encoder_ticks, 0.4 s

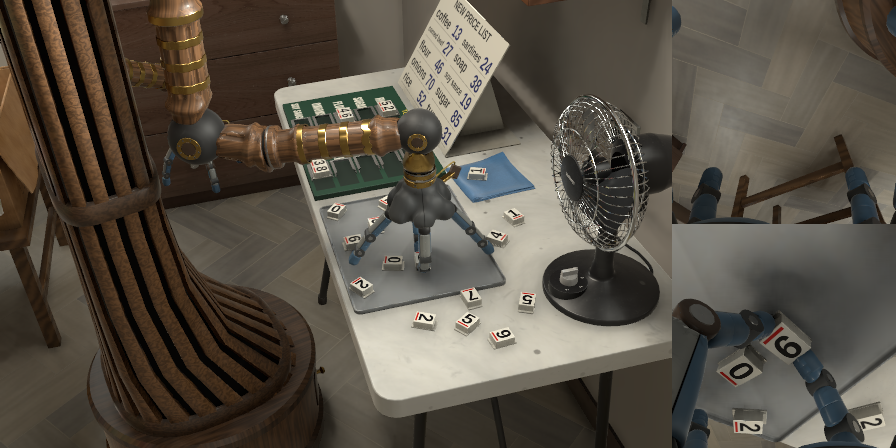R joints 28 -9 8 106 1 -98 79, 393 -472 767, 0 0 -100, -40 -91 0, 30, tips 0 -24 177, 132 0 169, 0 25 178, -133 0 168. L joints -1 -30 23 89 13 -62 65, 198 419 567, 0 0 -100, 0 -100 0, 195, tips 0 110 179, 110 0 179, 0 -110 179, -110 0 179. Torso joints 508. Base. Camera -242 -1572 1774, 31 75 -58, 90 -44 -8
2362,1950,2135,3255,2061,936,2945,30,0,-24,177,132,0,169,0,25,178,-133,0,168,2033,1706,2314,3065,2195,1342,2784,195,0,110,179,110,0,179,0,-110,179,-110,0,179,508,0,0,2048

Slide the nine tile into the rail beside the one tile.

2353,1941,2128,3301,2061,900,2933,15,0,-6,167,124,0,173,0,-2,162,-119,0,175,2033,1706,2314,3065,2195,1342,2783,195,0,110,179,110,0,179,0,-110,179,-110,0,179,508,0,0,2048
